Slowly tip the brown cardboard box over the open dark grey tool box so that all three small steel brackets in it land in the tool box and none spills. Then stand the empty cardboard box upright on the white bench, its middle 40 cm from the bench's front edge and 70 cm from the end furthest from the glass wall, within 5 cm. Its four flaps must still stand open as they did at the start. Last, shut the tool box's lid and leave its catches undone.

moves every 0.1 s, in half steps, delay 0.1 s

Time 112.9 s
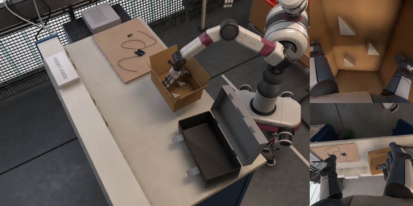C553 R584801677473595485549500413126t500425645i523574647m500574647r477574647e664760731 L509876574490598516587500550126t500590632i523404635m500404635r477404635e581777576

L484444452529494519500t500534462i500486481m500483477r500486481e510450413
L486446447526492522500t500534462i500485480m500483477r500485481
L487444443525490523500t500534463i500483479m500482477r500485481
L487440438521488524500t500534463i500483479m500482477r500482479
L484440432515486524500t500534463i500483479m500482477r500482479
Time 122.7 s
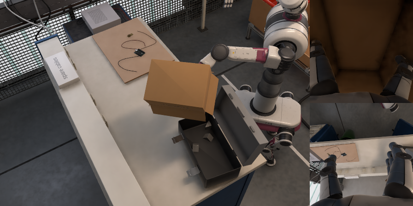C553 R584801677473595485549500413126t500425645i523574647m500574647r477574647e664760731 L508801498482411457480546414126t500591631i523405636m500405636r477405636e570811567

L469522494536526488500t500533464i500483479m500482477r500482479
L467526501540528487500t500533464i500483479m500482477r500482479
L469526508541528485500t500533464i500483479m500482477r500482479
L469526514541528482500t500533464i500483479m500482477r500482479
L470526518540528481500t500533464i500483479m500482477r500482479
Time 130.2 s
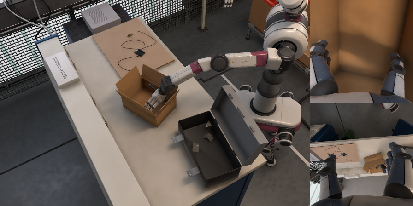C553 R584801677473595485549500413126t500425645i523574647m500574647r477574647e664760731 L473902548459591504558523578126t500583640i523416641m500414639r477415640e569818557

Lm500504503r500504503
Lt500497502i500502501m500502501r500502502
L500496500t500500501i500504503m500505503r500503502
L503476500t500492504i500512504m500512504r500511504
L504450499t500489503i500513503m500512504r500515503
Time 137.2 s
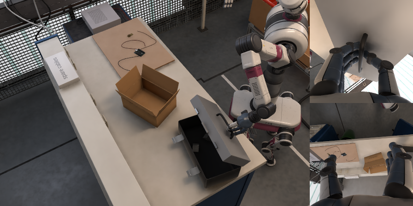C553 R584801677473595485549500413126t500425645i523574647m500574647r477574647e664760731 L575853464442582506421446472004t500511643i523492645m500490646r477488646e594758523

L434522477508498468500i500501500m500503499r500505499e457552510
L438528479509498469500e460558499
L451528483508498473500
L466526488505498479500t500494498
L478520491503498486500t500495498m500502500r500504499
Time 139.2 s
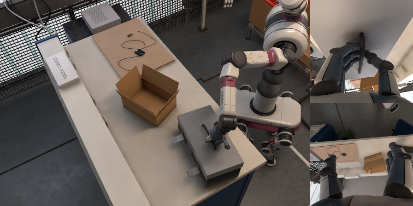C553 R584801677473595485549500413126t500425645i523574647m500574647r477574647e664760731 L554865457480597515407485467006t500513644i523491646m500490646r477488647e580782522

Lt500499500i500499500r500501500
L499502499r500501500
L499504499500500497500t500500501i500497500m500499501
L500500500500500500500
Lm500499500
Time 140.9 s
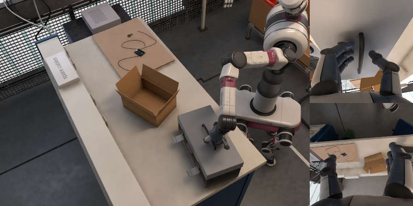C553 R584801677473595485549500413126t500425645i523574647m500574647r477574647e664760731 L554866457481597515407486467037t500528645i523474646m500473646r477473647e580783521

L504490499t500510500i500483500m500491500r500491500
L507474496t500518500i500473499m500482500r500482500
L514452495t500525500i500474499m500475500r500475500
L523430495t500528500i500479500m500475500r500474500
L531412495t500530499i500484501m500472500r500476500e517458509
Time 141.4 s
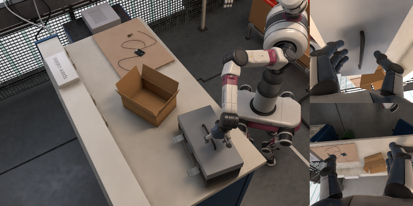C553 R584801677473595485549500413126t500425645i523574647m500574647r477574647e664760731 L556858456480597515407486467074t500545646i523447646m500454647r477454647e581780522

L540404495t500523500i500483501m500477500r500477499e520456512
L542406498t500517499e524454510
L544412499t500508499e525454509
L537430501t500505499i500498500e520464506
L525452501e513478505
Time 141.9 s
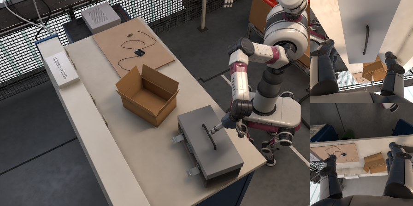C553 R584801677473595485549500413126t500425645i523574647m500574647r477574647e664760731 L567834455480597515407486467126t500573645i523427647m500427647r477427646e587767525

L513476502t500502500e507490502
hold
L500500500
hold
hold
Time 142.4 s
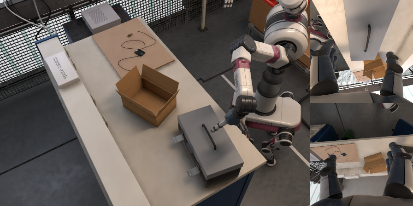C553 R584801677473595485549500413126t500425645i523574647m500574647r477574647e664760731 L569829456480597515407486467126t500575645i523427647m500427647r477427646e589764525

hold
hold
hold
hold
hold
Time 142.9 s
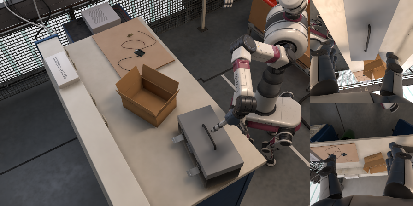C553 R584801677473595485549500413126t500425645i523574647m500574647r477574647e664760731 L569829456480597515407486467126t500575645i523427647m500427647r477427646e589764525

done
